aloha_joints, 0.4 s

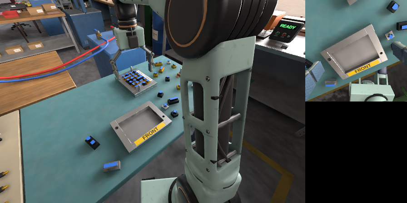R joints -15 18 8 77 -2 91 3, 468 169 235, -10 -3 -99, 34 -94 0, 138. Torso joints 255. Base. Camera 0 129 542, 69 -6 -72, -8 -100 0
[-0.265, 0.323, 0.137, 1.341, -0.037, 1.582, 0.048, 1.00, 0.255, 0.000, 0.000, 0.000]

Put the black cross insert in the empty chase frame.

[-0.197, 0.658, 0.147, 0.858, -0.167, 1.811, -0.412, 1.00, 0.255, 0.000, 0.000, 0.000]
